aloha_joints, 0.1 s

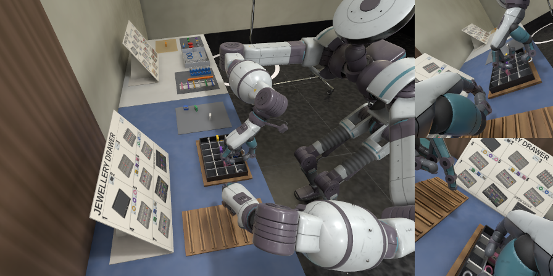R joints 128 16 -86 107 55 -92 92, 714 161 57, 0 5 -100, 100 -4 0, 17, tips 24 32 133, 26 85 135, 9 54 93. L joints 99 52 -36 76 107 -89 -55, 815 374 92, 5 -20 -98, -25 95 -20, 0, tips 45 -96 117, 40 -136 150, 7 -50 80. Torso joints 280. Base. Camera 966 719 742, -17 -71 -68, -96 28 -5
[1.723, 0.905, -0.632, 1.330, 1.867, -1.556, -0.961, 0.00, 0.045, -0.096, 0.117, 0.040, -0.136, 0.150, 0.007, -0.050, 0.080, 2.230, 0.280, -1.507, 1.865, 0.968, -1.613, 1.611, 0.14, 0.024, 0.032, 0.133, 0.026, 0.085, 0.135, 0.009, 0.054, 0.093, 0.280, 0.000, 0.000, 0.000]

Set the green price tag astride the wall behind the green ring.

[1.725, 0.904, -0.633, 1.330, 1.866, -1.557, -0.959, 0.00, 0.045, -0.096, 0.117, 0.040, -0.136, 0.150, 0.007, -0.050, 0.081, 2.252, 0.371, -1.497, 1.917, 0.998, -1.598, 1.576, 0.14, 0.024, 0.033, 0.133, 0.025, 0.084, 0.136, 0.009, 0.054, 0.093, 0.279, 0.000, 0.000, 0.000]
